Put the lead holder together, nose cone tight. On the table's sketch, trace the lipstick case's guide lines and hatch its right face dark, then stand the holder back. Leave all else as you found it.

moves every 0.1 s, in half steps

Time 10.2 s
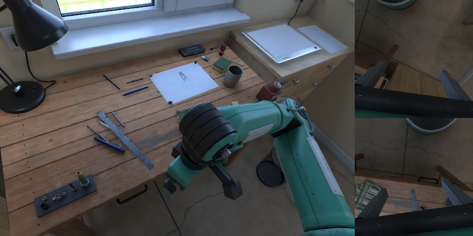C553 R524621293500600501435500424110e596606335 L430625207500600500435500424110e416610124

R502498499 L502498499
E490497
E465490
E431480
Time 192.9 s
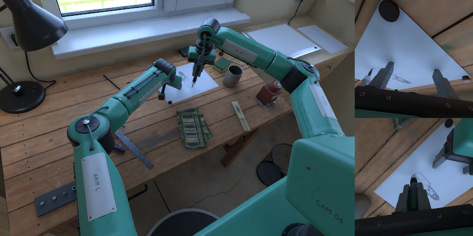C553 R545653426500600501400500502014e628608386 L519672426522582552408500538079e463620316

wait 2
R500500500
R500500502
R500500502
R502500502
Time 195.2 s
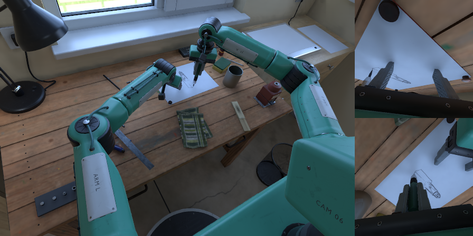C553 R546653428500600500400500502014e628608386 L519672426522582553408500538079e463620316

R502500502
R501500504
R501500504
R502500502
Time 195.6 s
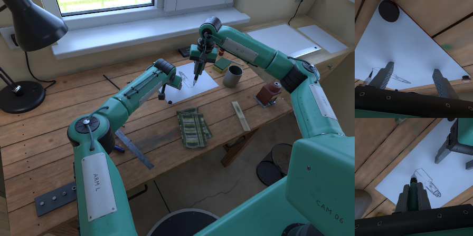C553 R547653429500600500400500502014e628608386 L519672426522582553408500538079e463620316

R502500502
R502500502
R502500502
R504500503
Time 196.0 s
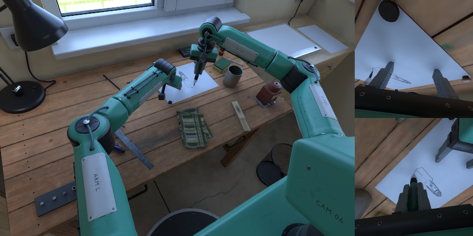C553 R547653430500600500400500502014e628608386 L519672426522582553408500538079e463620316

hold
hold
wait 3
R498502498
R496502497
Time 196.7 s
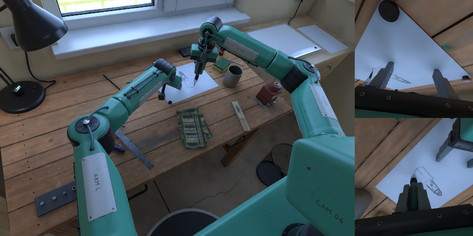C553 R547653430500600500400500502014e629608386 L519672426522582553408500538079e463620316

R496502499
R496502501
R496502501
R495502503
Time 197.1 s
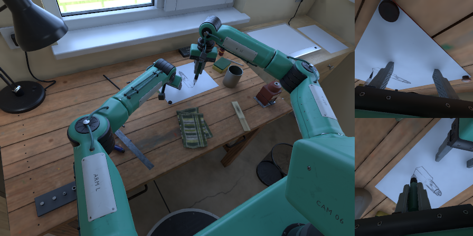C553 R547653431501600500400501502014e628608386 L519672426522582553408500538079e463620316

R495502503
R495502503
R495502503
R495502503
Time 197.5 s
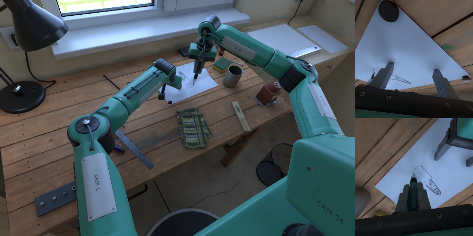C553 R546653431501600500400501502014e626607386 L519672426522582553408500538079e463620316

R495502503
R497500504
R497502504
R495502503
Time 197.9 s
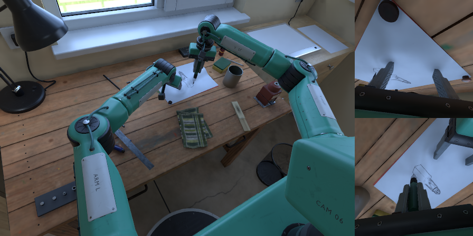C553 R546653432501600500400501502014e626607386 L519672426522582553408500538079e463620316

hold
hold
hold
hold
hold
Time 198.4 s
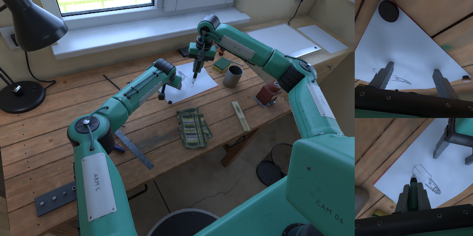C553 R546653433501600500400501502014e625607386 L519672426522582553408500538079e463620316

hold
hold
hold
R501500496
R501500494
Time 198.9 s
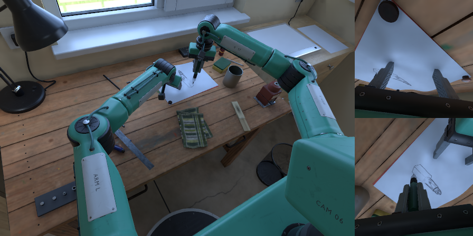C553 R546653432501600500400501502014e626607386 L519672426522582553408500538079e463620316

R501500494
R501500494
R503500494
R503500494
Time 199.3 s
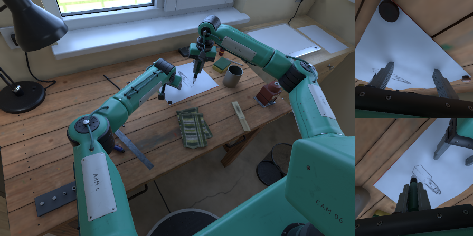C553 R546653432500600501400500502014e627607386 L519672426522582553408500538079e463620316

hold
hold
hold
hold
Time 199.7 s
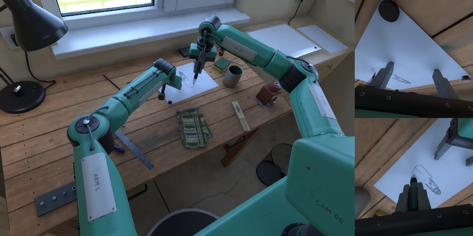C553 R546653431500600501400500502014e627608386 L519672426522582553408500538079e463620316

hold
R498498498
R498496498
R500492498
R500492498
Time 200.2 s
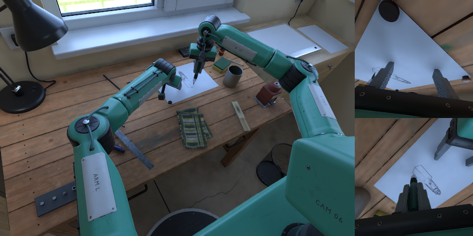C553 R546653431500600500400500502014e627607386 L519672426522582553408500538079e463620316

hold
R498496498
hold
hold
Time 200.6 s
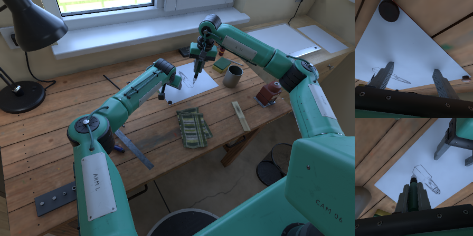C553 R546652431500600501400500502014e627607386 L519672426522582553408500538079e463620316

R494498499
R488498502
R481496507
R478494509
